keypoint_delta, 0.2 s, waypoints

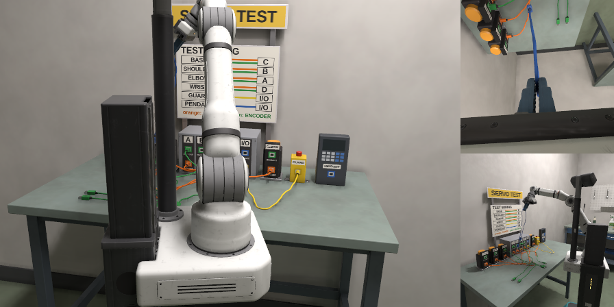R -211 38 1453, -61 79 11, -18 0 -98, 5. Base. Camera 557, 1 27 96, 100 -2 0

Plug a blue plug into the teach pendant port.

R602507462514508509510508501 B500500500
